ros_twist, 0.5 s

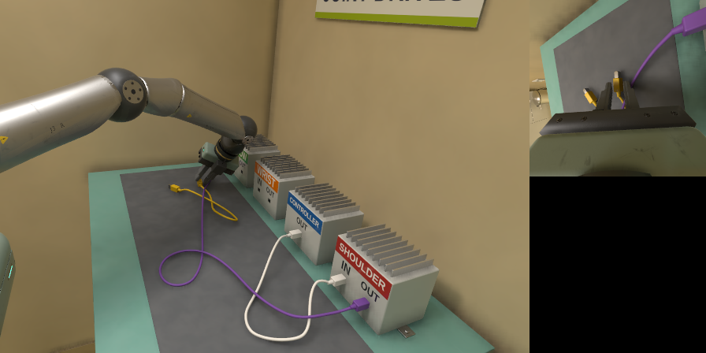R 583 444 26, -36 47 -81, 89 -8 -44, 20. Camera 301 -509 484, 42 81 -41, 90 -43 8

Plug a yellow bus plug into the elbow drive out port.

twist: {linear: {x: -0.005, y: 0.002, z: 0.000}, angular: {x: 0.00, y: -0.02, z: -0.01}}
gripper: {position: 0.014}
